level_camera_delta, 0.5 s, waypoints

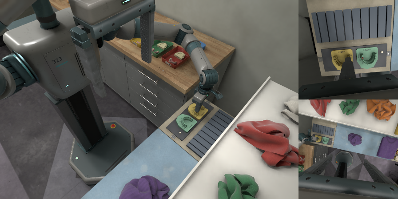R -52 264 293, 0 100 0, -65 0 -76, 128. L 278 851 618, 0 100 0, -66 0 -75, 0. Base. Camera 914, 0 77 63, 100 0 0

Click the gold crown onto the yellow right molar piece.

R501500500 L499507500501500499501 B500500500
